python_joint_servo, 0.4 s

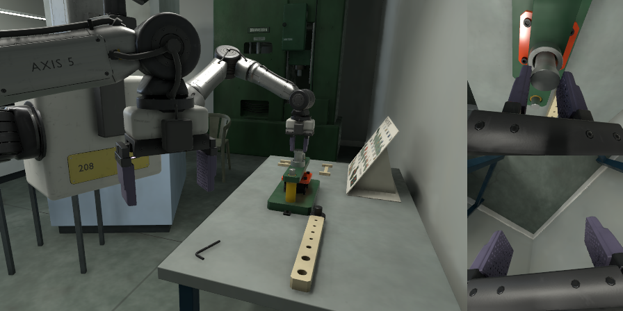R joints 107 33 -86 99 106 -100 86, 504 -125 1138, 0 0 -100, 30 95 0, 94. L joints 36 125 -59 111 112 -65 -77, 232 640 1015, 0 0 -100, 92 40 0, 35. Torso joints 292. Base. Camera 842 -364 1288, -66 71 -26, 73 68 1
right.servo_j([1.860, 0.571, -1.509, 1.731, 1.848, -1.744, 1.493])
right.gripper.move(0.094)
left.servo_j([0.623, 2.173, -1.030, 1.931, 1.950, -1.142, -1.346])
left.gripper.move(0.035)
torso.move(0.292)
base.move(0.000, 0.000, 0.000)

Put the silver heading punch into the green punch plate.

left.servo_j([0.621, 2.164, -1.047, 1.935, 1.936, -1.121, -1.339])
left.gripper.move(0.000)
